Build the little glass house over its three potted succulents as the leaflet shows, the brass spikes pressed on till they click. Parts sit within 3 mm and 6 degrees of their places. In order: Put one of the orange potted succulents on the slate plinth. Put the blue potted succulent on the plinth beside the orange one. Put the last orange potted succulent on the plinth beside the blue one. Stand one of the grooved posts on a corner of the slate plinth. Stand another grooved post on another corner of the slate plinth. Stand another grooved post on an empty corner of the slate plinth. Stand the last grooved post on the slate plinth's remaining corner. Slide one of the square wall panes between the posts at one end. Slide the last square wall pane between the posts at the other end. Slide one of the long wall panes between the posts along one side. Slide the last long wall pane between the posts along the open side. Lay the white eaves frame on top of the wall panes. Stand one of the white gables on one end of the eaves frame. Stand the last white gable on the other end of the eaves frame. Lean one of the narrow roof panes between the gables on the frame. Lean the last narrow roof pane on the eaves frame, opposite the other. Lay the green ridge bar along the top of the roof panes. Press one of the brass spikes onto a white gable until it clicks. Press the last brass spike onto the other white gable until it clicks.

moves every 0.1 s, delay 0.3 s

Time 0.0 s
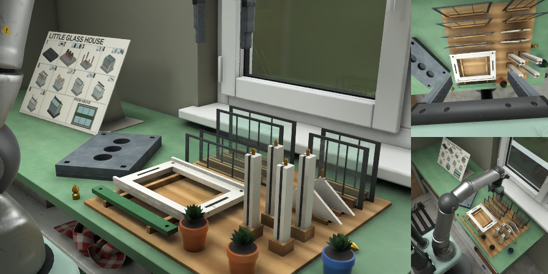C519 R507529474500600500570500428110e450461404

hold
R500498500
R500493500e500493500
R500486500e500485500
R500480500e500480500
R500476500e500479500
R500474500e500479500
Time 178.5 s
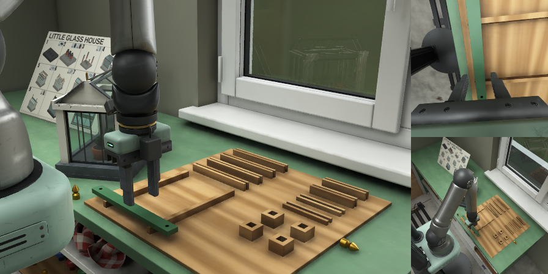C519 R470593438499600500571500570044e465444431

R500508499
hold
hold
R500500500500500500460
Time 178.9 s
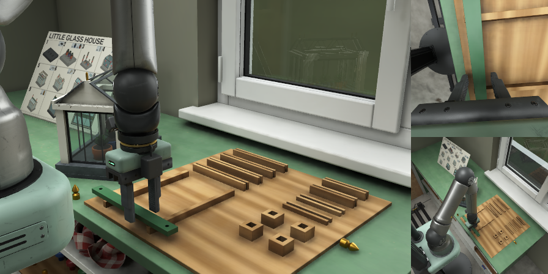C519 R470601438499600500571501570044e464452442

R500500500500500500460
R500500500500500500474
hold
hold
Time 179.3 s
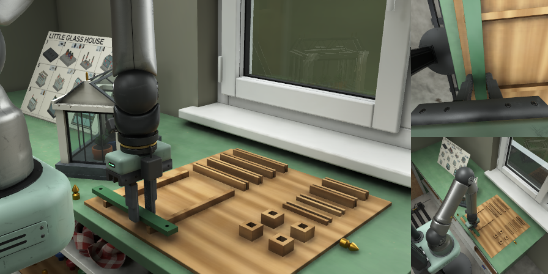C519 R470602438499600500571501570026e464453443

hold
R501488502
R501476505500501500500
R500465508500502500500
R499457513500503500500
R496452516500505500500
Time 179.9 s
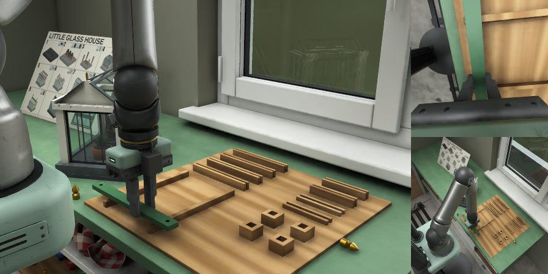C519 R471600439500600500571501570023e464451440

R492450518500507501500
R489450520500508501500
R489450521500509501500
R489449522500509501500
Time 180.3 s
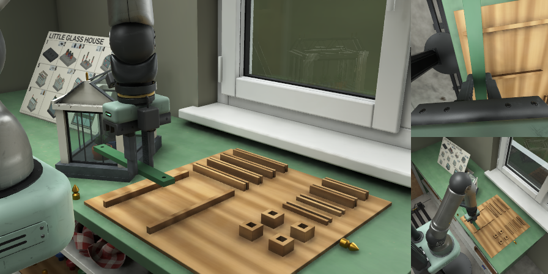C519 R469579445500600500576500565023e465437417

R489450524500509501500
R486455530500511501500
R484462537501513501500
R482474545501516501500
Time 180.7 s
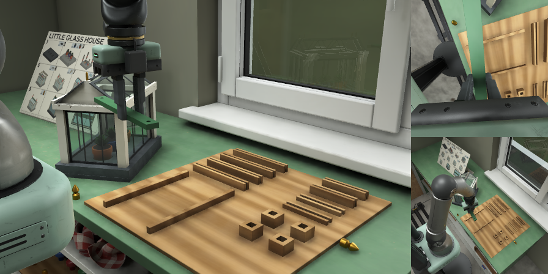C519 R465556454500600499584500554023e452427401

R480485550500518500500
R479494554500519500500
R479498554501519500500
R478498553501520500500
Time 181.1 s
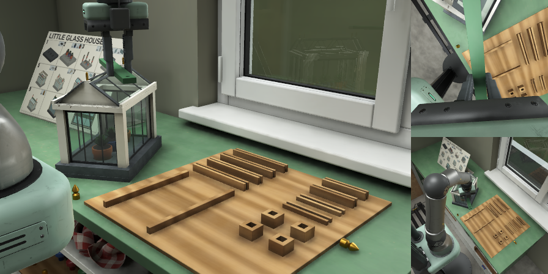C519 R457541471499600500594501534023e445426400

R478498552501519500500
R480499545501517500500
R485500538500514500500
R488501531500511500500
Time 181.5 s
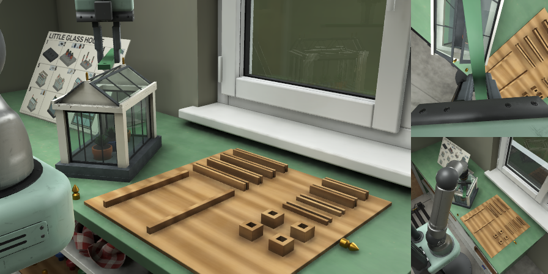C519 R447540495500600500600500505023e451432417

R489504527501509500500
R492508519501507500500
R495512512501505500500
R498509506
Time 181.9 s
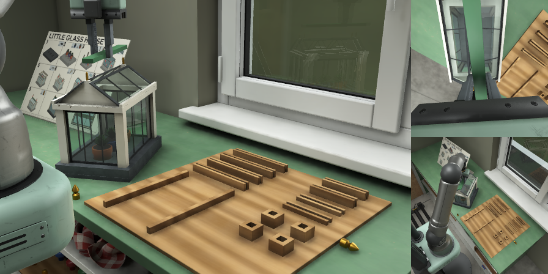C519 R441540511500600500599500485023e451439431

hold
hold
hold
hold
